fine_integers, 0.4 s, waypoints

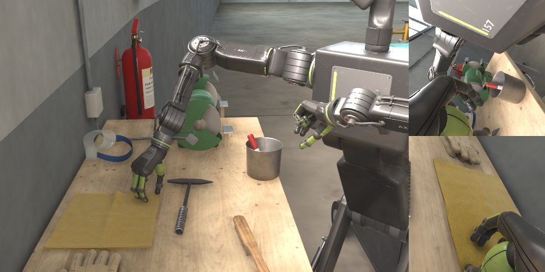R 501 -399 16, 1 -1 -100, 100 0 1, 35, tips 14 22 124, 24 72 125, 6 72 125, -10 41 66, -22 39 60. L 271 -56 217, 11 -56 -82, 70 64 -33, 34, tips 16 -22 125, 24 -71 126, 6 -71 125, -10 -40 66, -22 -39 60. Camera 1171 486 648, -66 -65 -38, -70 71 -2
50099,-39935,1632,22130,22096,49,3531,1406,2202,12420,2396,7249,12536,643,7217,12513,-984,4060,6600,-2151,3911,5996,27055,-5641,21732,9897,25412,-7118,3429,1556,-2200,12464,2417,-7126,12570,614,-7132,12523,-1007,-3984,6595,-2154,-3890,5968

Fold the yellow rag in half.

49812,-39745,1402,22164,22133,-11,1990,1540,3038,12465,2395,6425,12543,655,6380,12516,-1021,4033,6643,-2083,3912,5983,27037,-5650,21743,9887,25369,-7121,3434,1551,-2169,12462,2413,-7218,12570,610,-7170,12526,-1015,-4080,6488,-2130,-3885,5972
